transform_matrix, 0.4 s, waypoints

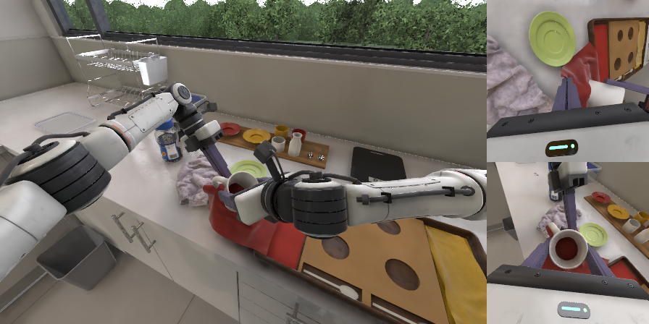R 483 -11 112, 70 37 -61, 46 -89 0, 79. L 573 21 67, -28 -47 -84, -47 -69 55, 2. Base. Head -3 39. Camera 156 -5 463, 78 -4 -63, -5 -100 0
right matrix: 0.542 0.461 0.702 0.483 0.278 -0.887 0.368 -0.011 0.793 -0.004 -0.609 0.112; gripper: 0.079
left matrix: 0.835 -0.471 -0.284 0.573 -0.550 -0.693 -0.467 0.021 0.024 0.546 -0.837 0.067; gripper: 0.002
base: 0.000 0.000 0.000
head: -0.053 0.680

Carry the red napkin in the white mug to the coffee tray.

right matrix: 0.424 0.461 0.779 0.478 0.216 -0.887 0.407 -0.013 0.879 -0.005 -0.476 0.124; gripper: 0.069
left matrix: 0.834 -0.453 -0.314 0.572 -0.551 -0.686 -0.476 0.023 0.001 0.570 -0.822 0.073; gripper: 0.000
base: 0.000 0.000 0.001
